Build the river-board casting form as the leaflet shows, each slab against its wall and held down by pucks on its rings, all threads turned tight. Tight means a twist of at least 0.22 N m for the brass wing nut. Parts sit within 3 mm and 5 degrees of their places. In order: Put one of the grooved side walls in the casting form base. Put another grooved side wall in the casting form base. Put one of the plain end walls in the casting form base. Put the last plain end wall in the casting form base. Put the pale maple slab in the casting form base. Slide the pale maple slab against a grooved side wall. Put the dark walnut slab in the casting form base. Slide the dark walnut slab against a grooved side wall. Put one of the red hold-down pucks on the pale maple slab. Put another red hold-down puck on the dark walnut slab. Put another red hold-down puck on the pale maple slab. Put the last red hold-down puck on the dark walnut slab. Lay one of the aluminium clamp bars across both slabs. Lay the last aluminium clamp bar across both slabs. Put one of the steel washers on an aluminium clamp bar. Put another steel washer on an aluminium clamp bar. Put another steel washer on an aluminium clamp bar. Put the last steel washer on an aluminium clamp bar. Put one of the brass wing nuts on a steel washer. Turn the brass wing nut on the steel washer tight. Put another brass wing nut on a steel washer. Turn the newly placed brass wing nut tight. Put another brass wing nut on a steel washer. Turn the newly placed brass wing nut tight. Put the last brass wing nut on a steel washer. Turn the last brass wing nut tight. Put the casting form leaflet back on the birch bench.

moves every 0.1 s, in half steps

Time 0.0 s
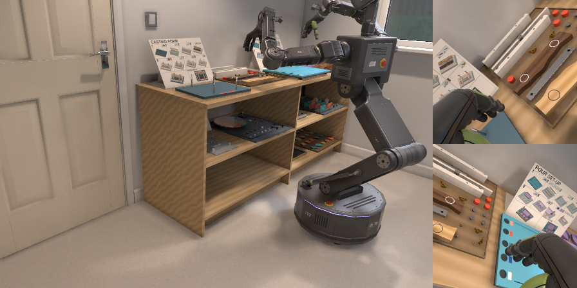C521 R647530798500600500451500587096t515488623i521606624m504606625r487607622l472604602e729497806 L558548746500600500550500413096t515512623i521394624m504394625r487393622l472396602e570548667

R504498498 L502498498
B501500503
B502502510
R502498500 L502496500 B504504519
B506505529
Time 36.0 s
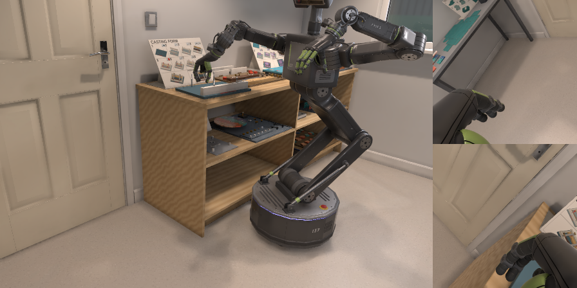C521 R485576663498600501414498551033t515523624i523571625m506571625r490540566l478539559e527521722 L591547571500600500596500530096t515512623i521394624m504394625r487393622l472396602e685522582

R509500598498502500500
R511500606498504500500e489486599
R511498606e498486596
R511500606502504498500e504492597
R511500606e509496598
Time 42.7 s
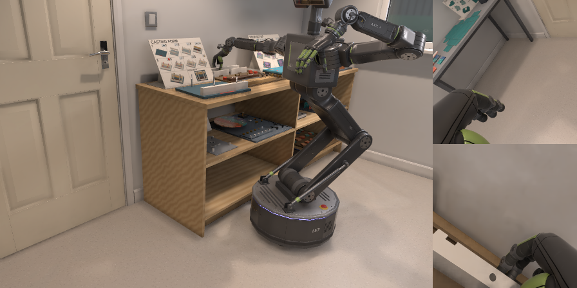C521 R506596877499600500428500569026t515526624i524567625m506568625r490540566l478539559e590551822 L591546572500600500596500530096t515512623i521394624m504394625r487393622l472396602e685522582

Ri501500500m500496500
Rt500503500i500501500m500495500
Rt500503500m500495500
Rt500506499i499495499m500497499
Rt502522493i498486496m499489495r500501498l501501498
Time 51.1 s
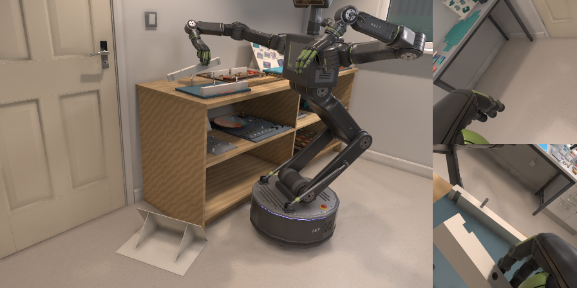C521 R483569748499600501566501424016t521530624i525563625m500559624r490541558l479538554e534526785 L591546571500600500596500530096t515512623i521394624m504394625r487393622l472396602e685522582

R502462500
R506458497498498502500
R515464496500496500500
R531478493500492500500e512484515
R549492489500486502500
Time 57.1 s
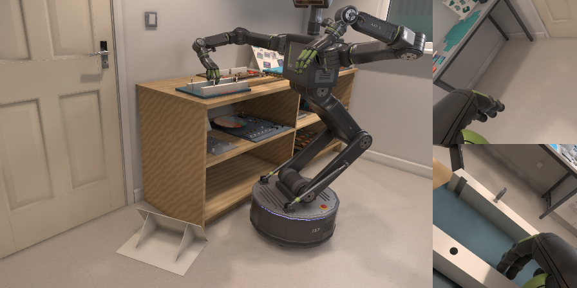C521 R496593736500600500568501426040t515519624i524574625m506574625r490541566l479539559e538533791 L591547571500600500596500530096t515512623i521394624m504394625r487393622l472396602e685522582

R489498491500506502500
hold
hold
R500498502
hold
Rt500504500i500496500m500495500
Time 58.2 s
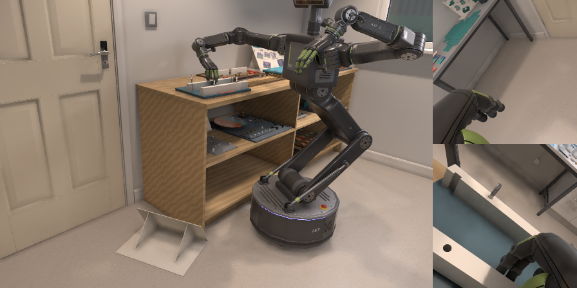C521 R495593736499600500566501425026t515525624i524567625m506566625r490541566l479539559e537533791 L591547571500600500596500530096t515512623i521394624m504394625r487393622l472396602e685522582

Rt500504500i500496500m500495500
Ri500496500m500501500
Rt500504500i500496500m500501500
Rt500499500i500495500
Rt501515496i499493498m500491497r500500498l500500499
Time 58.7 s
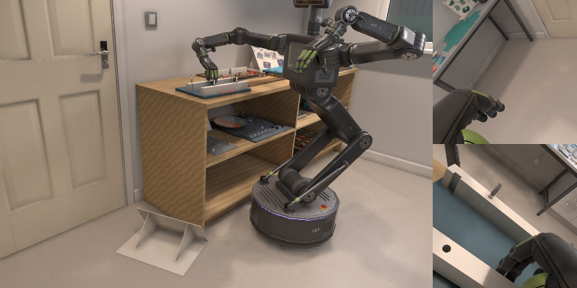C521 R495593736499600500566501425022t515527624i524563626m506565625r490541566l479539559e537533791 L591547571500600500596500530096t515512623i521394624m504394625r487393622l472396602e685522582

Rt503530488i497486494m499483493r500500497l500500497
Rt505542479i496480491m499479490
Rr500500497
Rt505541480i498480492m499480490r500500497l501501498
Rt505540480i498479492l501501498
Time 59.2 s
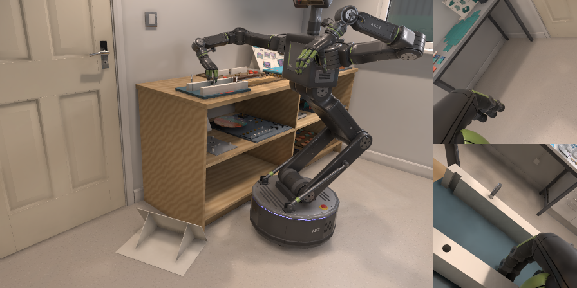C521 R495593736499600500566501425017t516530624i523562625m509562625r490541562l479540556e537533791 L591547571500600500596500530096t515512623i521394624m504394625r487393622l472396602e685522582

Rr500500497l501501498
Rm495480490l500500498
Rr500500497l500500498
Rl501498500
Rm500479490
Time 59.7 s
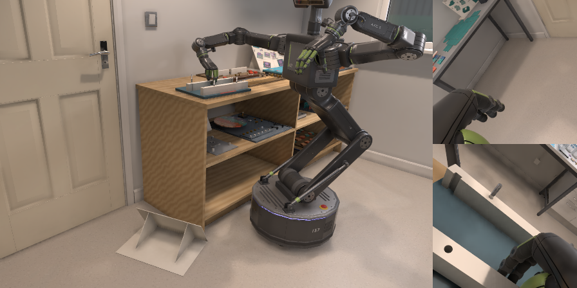C521 R495593736499600500566501425017t514530624i522562625m504562625r491541558l479539553e537533791 L591546571500600500596500530096t515512623i521394624m504394625r487393622l472396602e685522582

hold
hold
Rm503479489
hold
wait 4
R500480502
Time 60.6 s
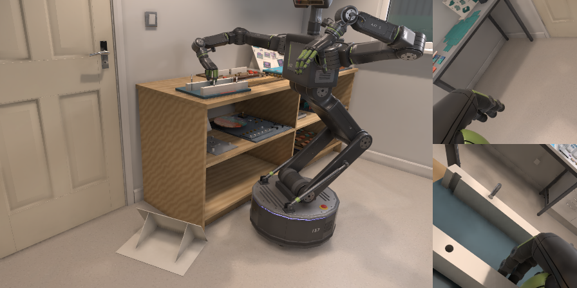C521 R495593736499600500566501425017t514530624i522562625m503562625r491541558l480538554e537533790 L591547571500600500596500530096t515512623i521394624m504394625r487393622l472396602e685522582

R500458502
R500432500
R500414502e504468498
R491408511e501464492
R479418524e497470488
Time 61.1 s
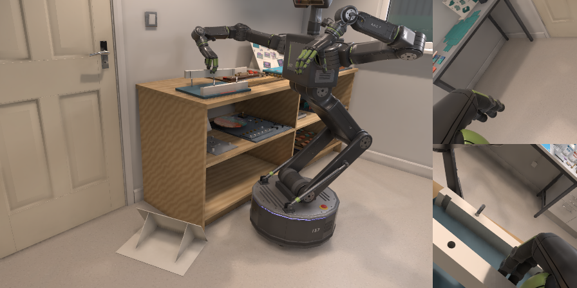C521 R494575737499600500566501425017t516530624i522563625m503561625r491541558l480538554e538526790 L591547571500600500596500530096t515512623i521394624m504394625r487393622l472396602e685522582

R461440544e490484481
R450460557e483490472
R458486550500502498500e483496474
R472502533
R488514515
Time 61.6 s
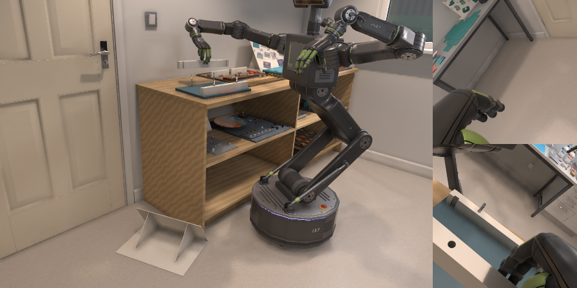C521 R484567748500600500565500424017t516530624i522563625m503561625r491541558l480538554e535524785 L591546571500600500596500530096t515512623i521394624m504394625r487393622l472396602e685522582

R498516504
R500510500
hold
hold
R502496500
R502496500500498500500
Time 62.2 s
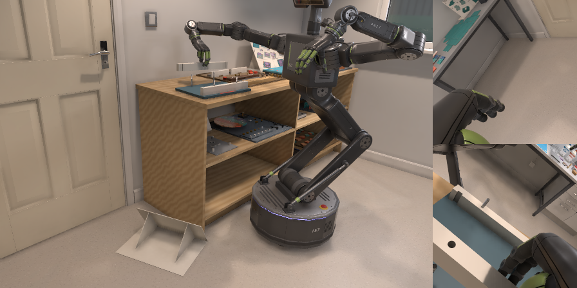C521 R483570749499600500566500425017t516530624i522563625m503561625r491541558l480538554e535525785 L591546571500600500596500530096t515512623i521394624m504394625r487393622l472396602e685522582

R502500500500496500500
R502506500502492500500
R502508500502490500500
R500506500502490498500
R500506500502492498500
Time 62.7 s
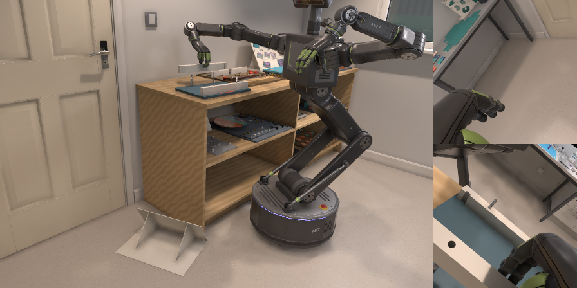C521 R483572749500600502571501430017t516530624i522563625m503561625r491541558l480538554e533526783 L591546571500600500596500530096t515512623i521394624m504394625r487393622l472396602e685522582

R502508500502492500500
R502506500500494500500
R502502500
R502500500
hold
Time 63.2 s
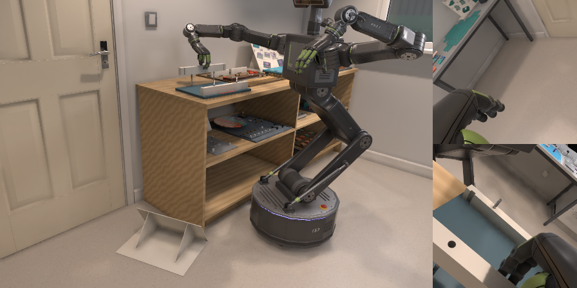C521 R484574749500600502574501432017t516530624i522563625m503561625r491541558l480538554e533527782 L591547571500600500596500530096t515512623i521394624m504394625r487393622l472396602e685522582

hold
R500496500
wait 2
R500500500
R500504500
R500506500502498500500
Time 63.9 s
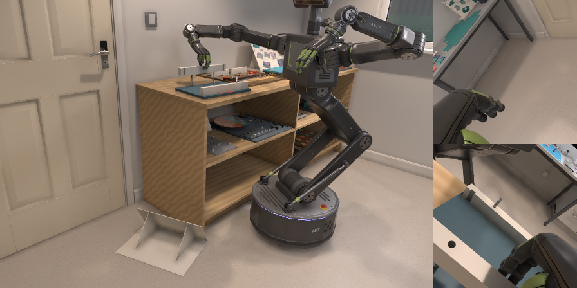C521 R483575749500600502574501432017t516530624i522563625m503561625r491541558l480538554e532527782 L591547571500600500596500530096t515512623i521394624m504394625r487393622l472396602e685522582

R502506500
R502506500500500500500
R502504500
hold
hold
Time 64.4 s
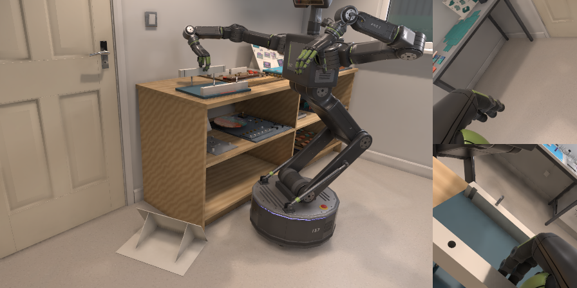C521 R483577749500600503574501433017t516530624i522563625m503561625r491541558l480538554e532528782 L591547571500600500596500530096t515512623i521394624m504394625r487393622l472396602e685522582

hold
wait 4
R502510502
R502528502
R502536502e500510502
R500536500e500508500
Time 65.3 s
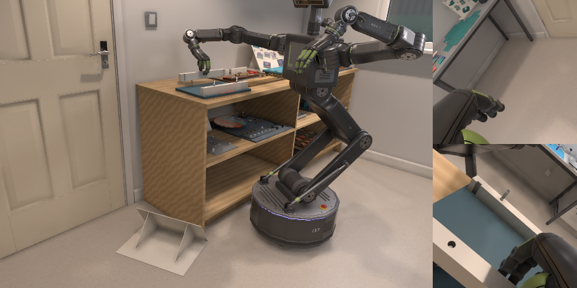C521 R484582749500600503574501433017t516530624i522563625m503561625r491541558l480538554e532530782 L591547571500600500596500530096t515512623i521394624m504394625r487393622l472396602e685522582

R500536500
R502534500
R502526500
R502518500
R500514500
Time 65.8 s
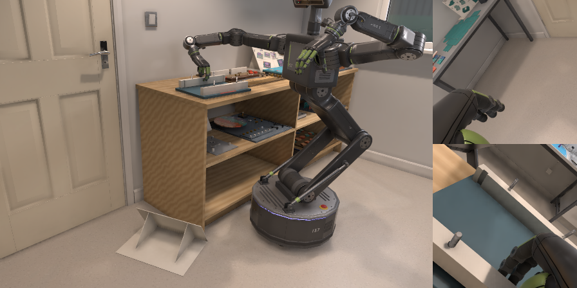C521 R484592749501600503574501433017t516530624i522563625m503561625r491541558l480538554e532534782 L591546571500600500596500530096t515512623i521394624m504394625r487393622l472396602e685522582

R500510500
hold
R502498502
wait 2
R500498500t503532486i499484494m502485492l500500501
Rt501511497i500494499m501495498l500500501
Rt500499500i500501500m500501500l501500500
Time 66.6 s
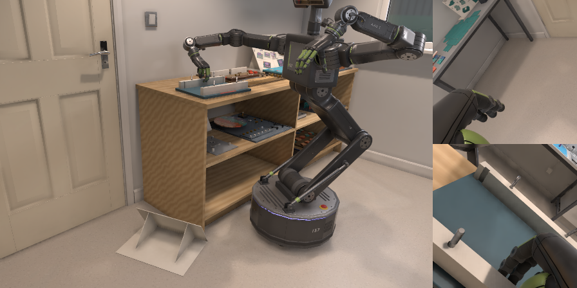C521 R483593749500600503574501433018t516529624i521563625m503561625r491541558l479538554e532535782 L591547571500600500596500530096t515512623i521394624m504394625r487393622l472396602e685522582

Rt500497500i500503500m499503500l500500499
Rt500496500i499505500m499505500
Rt499493500i501508500m501509500r500500503l500500503
Rt499495500i502505500m502507501r500499504
Rt499498500m503504501
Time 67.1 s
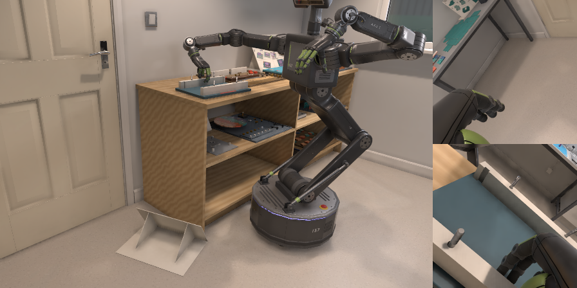C521 R483593749500600503574502433031t516523624i522570626m503569625r491540559l479538555e532535782 L591547571500600500596500530096t515512623i521394624m504394625r487393622l472396602e685522582

Rm502501500l500500502
Rr500500502
Rm501500500
Rr500500502l500500501
Rr499500502
R502496500l500501501
R502476500r500500502
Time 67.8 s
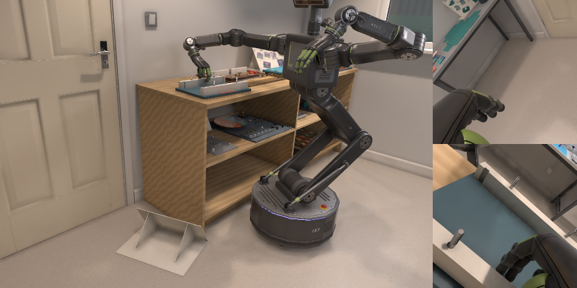C521 R484592749500600503574501433034t515522624i523571625m506571626r490540565l479539559e532535782 L591547571500600500596500530096t515512623i521394624m504394625r487393622l472396602e685522582

R500450502500502500500r500501501l500501501
R502432504500504500500e508470505
R503428510500508500500e511466509
R508448523500518500500
R510476533498528500500
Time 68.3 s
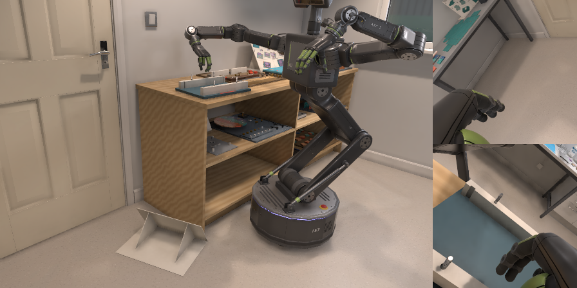C521 R485577752500600502566502425034t515522624i523571625m506571626r490540566l478539559e534528786 L591547571500600500596500530096t515512623i521394624m504394625r487393622l472396602e685522582

R512492540498534500500
R512496541500536500500
R512498541500538500500
R512498540500538500500
R510498537500536500500
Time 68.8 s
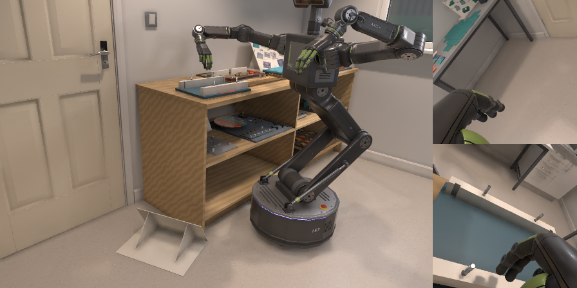C521 R488576763501600502537501407034t515522624i523571625m506571626r490540566l478539559e545530799 L591546571500600500596500530096t515512623i521394624m504394625r487393622l472396602e685522582

R510500537500536500500
R510500537500536500500
R510500537500536500500
R510500535500536502500
R510498535500536502500
